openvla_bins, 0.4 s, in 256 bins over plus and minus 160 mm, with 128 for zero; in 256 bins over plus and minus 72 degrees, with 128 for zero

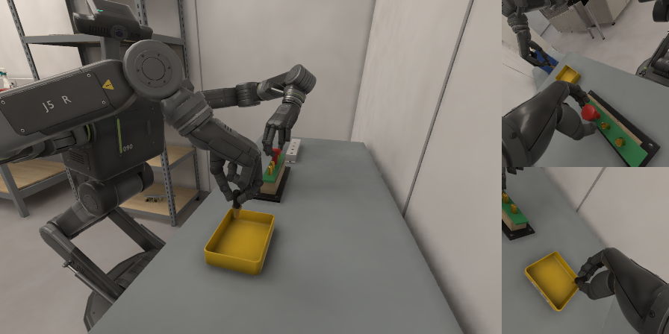R -26 47 410, -1 92 40, 100 -2 7, 5, tips 15 36 124, 24 56 125, 6 55 126, -10 43 56, -22 42 51. L 76 -54 715, 0 92 40, 60 -32 74, 43, tips 16 -18 124, 24 -76 125, 8 -75 126, -10 -42 58, -22 -41 53. Base. Camera 351, 0 -92 -40

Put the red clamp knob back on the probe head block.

128 128 128 128 128 128 0 128 128 128 128 128 128 128 128 128 128 128 128 128 128 128 127 128 129 128 128 128 111 128 126 128 128 131 128 128 130 128 128 131 131 129 131 131 128 128 128
